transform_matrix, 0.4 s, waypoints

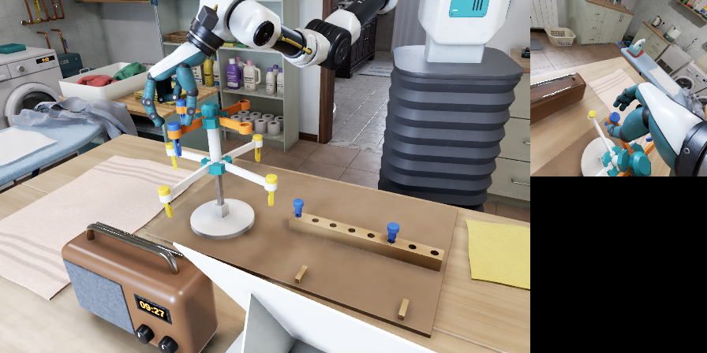R 602 -578 294, 18 1 -98, 24 -97 3, 37, tips 15 21 125, 24 73 126, 6 73 125, -10 40 66, -22 39 59. Base. Camera 1229 -238 553, -84 -23 -49, -24 97 -4
matrix: 0.954 0.236 0.185 0.602 0.238 -0.971 0.014 -0.578 0.183 0.031 -0.983 0.294; gripper: 0.037; thumb: 0.015 0.021 0.125; index: 0.024 0.073 0.126; middle: 0.006 0.073 0.125; ring: -0.010 0.040 0.066; little: -0.022 0.039 0.059
base: 0.000 0.000 0.000

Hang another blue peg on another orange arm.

matrix: 0.912 0.381 0.151 0.600 0.380 -0.924 0.039 -0.538 0.154 0.021 -0.988 0.331; thumb: 0.015 0.021 0.124
